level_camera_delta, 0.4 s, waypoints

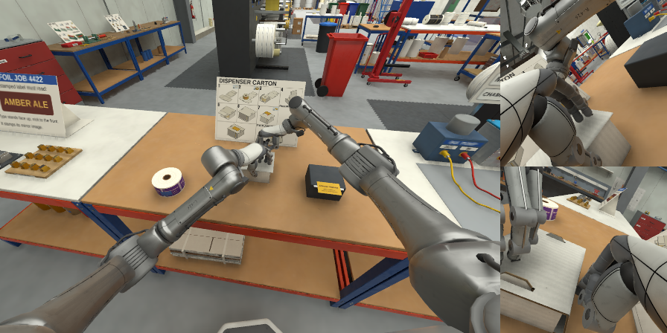R 52 525 634, -29 94 -19, -94 -25 22, 0, tips 22 47 87, 18 53 135, 7 47 80, -11 44 71. L 53 490 516, 33 89 33, -63 46 -62, 53, tips 11 -3 133, 25 -72 136, 7 -72 135, -10 -56 129. Base. Camera 1426, 0 69 72, 100 0 0

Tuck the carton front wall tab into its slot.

R498496496500500500500t500500500i500505501m500500500r500500500 L501501501500500500499t502499500i500500500m500500500r500500500 B500500500
